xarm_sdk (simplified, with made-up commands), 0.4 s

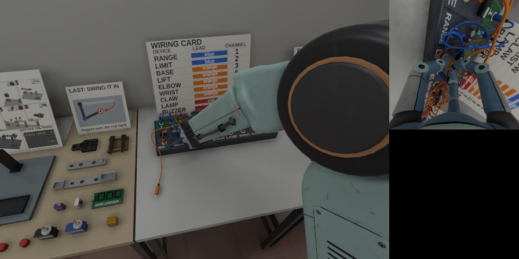R 546 113 74, 66 -4 -75, 74 -15 66, 8, tips 0 -19 147, 8 3 143, -8 3 142. Base. Camera 62 195 598, 68 -13 -72, -19 -98 0
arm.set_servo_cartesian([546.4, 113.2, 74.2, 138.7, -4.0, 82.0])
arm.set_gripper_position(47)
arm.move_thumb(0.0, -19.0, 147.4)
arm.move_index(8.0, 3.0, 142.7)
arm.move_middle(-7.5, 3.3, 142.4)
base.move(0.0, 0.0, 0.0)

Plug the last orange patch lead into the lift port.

arm.set_servo_cartesian([549.0, 112.5, 71.9, 138.5, -4.0, 82.0])
arm.set_gripper_position(0)
arm.move_thumb(0.0, -4.5, 141.5)
arm.move_index(-8.1, -3.3, 131.2)
arm.move_middle(7.5, -4.0, 132.3)
base.move(0.1, 0.0, 0.0)
